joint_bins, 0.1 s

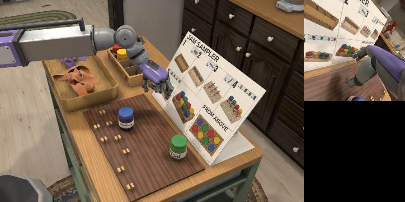R joints 41 96 202 -16 -63 28, 622 -540 128, 0 1 -100, 41 -91 -1, 66, tips 15 7 122, 24 88 123, 6 88 123, -8 32 78, -19 32 71. Torso joints 640. Base. Camera 5 -1121 769, 55 55 -63, 71 -70 2

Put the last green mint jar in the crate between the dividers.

135 128 135 132 130 120 183 128 128 128 128 128 128 128 128 128 128 128 128 128 128 128 128 128 128 128
